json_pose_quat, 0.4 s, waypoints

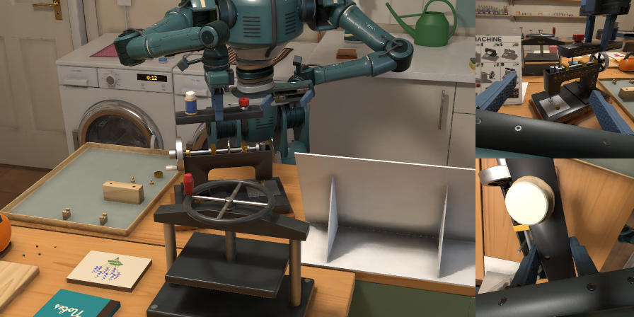R 489 -288 262, 0 0 -100, -99 13 0, 44. L 415 -72 230, 76 -64 -6, -64 -74 -21, 110. Base. Camera 2088 -742 888, -87 27 -42, 31 95 -3
{"right": {"position": [0.489, -0.288, 0.262], "rotation": [0.003, 0.659, -0.752, 0.001], "gripper": 0.044}, "left": {"position": [0.415, -0.072, 0.230], "rotation": [0.165, 0.653, -0.321, 0.666], "gripper": 0.110}, "base": [0.000, 0.000, 0.000]}

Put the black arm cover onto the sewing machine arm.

{"right": {"position": [0.551, -0.288, 0.251], "rotation": [-0.001, 0.633, -0.774, 0.000], "gripper": 0.034}, "left": {"position": [0.414, -0.072, 0.229], "rotation": [0.165, 0.653, -0.322, 0.666]}}
